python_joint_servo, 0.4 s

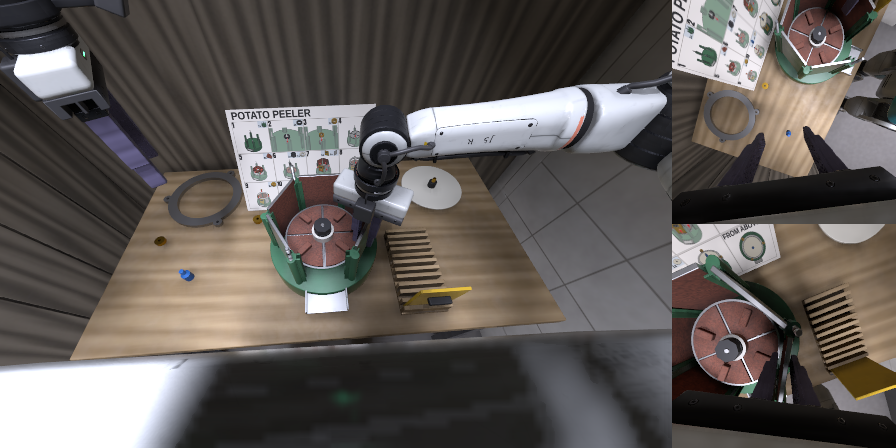R joints 92 28 -101 109 -92 80 -70, 397 -80 162, 0 0 -100, -48 -88 0, 22. L joints 106 55 -86 99 102 -105 -14, 451 293 345, 0 0 -100, -86 -51 0, 70. Torso joints 404. Base. Head -3 56. Camera 141 -4 601, 56 -3 -83, -5 -100 0
right.servo_j([1.606, 0.484, -1.767, 1.906, -1.600, 1.391, -1.217])
right.gripper.move(0.022)
left.servo_j([1.842, 0.968, -1.500, 1.732, 1.773, -1.835, -0.237])
left.gripper.move(0.070)
torso.move(0.404)
base.move(0.000, 0.000, 0.000)
head.move(-0.052, 0.977)

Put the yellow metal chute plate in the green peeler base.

right.servo_j([1.634, 0.490, -1.743, 1.916, -1.566, 1.419, -1.217])
head.move(-0.050, 0.976)
